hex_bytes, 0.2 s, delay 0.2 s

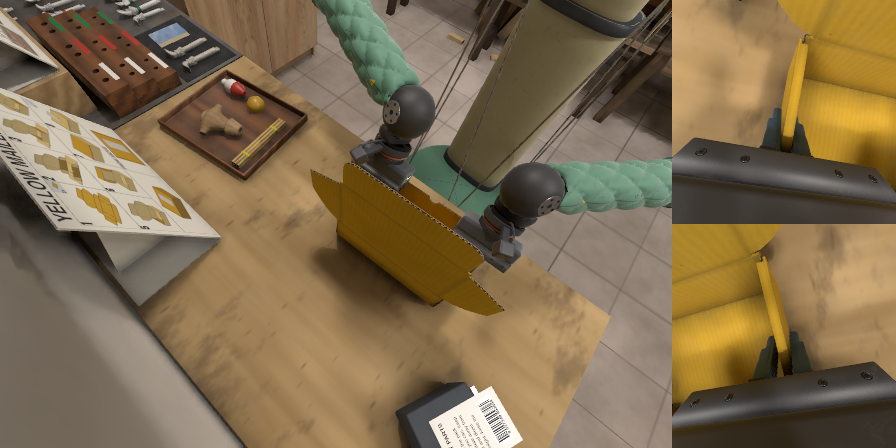R 89 579 353, -26 91 -31, -75 2 66, 17. L 260 587 197, -34 85 -40, -76 1 65, 9. Base. Camera 612, 4 89 46, 100 -5 0

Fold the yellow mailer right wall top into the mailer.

8027F97FB80B813804F37800800800800800800FFF800800800
